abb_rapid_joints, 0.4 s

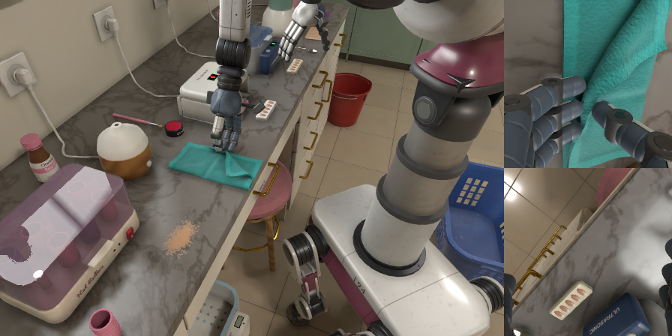R joints 107 -15 26 69 -32 -43 -44, 549 17 915, 0 0 -100, 0 100 0, 126, tips 0 -75 145, 23 74 147, 0 74 147, -23 74 147. L joints 103 5 -7 106 -45 -18 -6, 332 377 815, -30 29 -91, -65 63 42, 7, tips 0 13 144, 23 -11 146, 0 -12 147, -23 -11 146. Torso joints 310. Camera -343 584 1403, 66 -29 -69, -40 -92 0
T_ROB_R: MoveAbsJ [106.7,-14.8,26.2,68.5,-31.5,-43.2,-44.2], vmax, fine, tool0;
T_ROB_R: g_MoveTo 126.1;
T_ROB_R: Set_thumb [0.0,-75.3,145.1];
T_ROB_R: Set_index [23.0,73.6,146.7];
T_ROB_R: Set_middle [0.0,73.6,146.7];
T_ROB_R: Set_ring [-23.0,73.6,146.7];
T_ROB_L: MoveAbsJ [103.3,4.6,-7.5,106.0,-45.0,-18.2,-5.9], vmax, fine, tool0;
T_ROB_L: g_MoveTo 7.2;
T_ROB_L: Set_thumb [0.0,12.7,144.2];
T_ROB_L: Set_index [23.0,-11.4,146.5];
T_ROB_L: Set_middle [0.0,-12.1,146.6];
T_ROB_L: Set_ring [-23.0,-11.4,146.4];
Set_torso [309.6];

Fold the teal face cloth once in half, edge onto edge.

T_ROB_R: MoveAbsJ [106.7,-14.8,26.2,68.6,-31.5,-43.1,-44.2], vmax, fine, tool0;
T_ROB_L: MoveAbsJ [104.2,4.5,-7.3,106.5,-44.8,-18.5,-5.9], vmax, fine, tool0;
T_ROB_L: g_MoveTo 26.2;
T_ROB_L: Set_thumb [0.0,22.3,144.7];
T_ROB_L: Set_index [23.0,-21.0,147.0];
T_ROB_L: Set_middle [0.0,-21.1,146.6];
T_ROB_L: Set_ring [-23.0,-20.5,146.9];
